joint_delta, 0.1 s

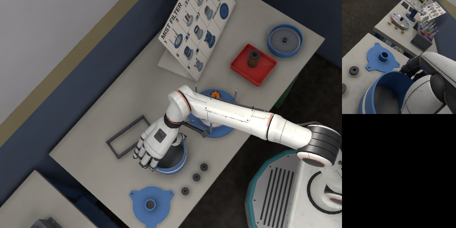R joints 6 24 78 15 78 -101, 695 61 973, 0 0 -100, 49 87 0, 136, tips 25 -20 173, 30 140 177, 4 140 176, -19 132 173, -40 158 138. Torso joints 390. Camera 474 298 2308, 18 -27 -95, -95 -29 -9

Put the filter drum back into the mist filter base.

R501497501500502501488t499523505i500493502m501488500r501488500l500500500
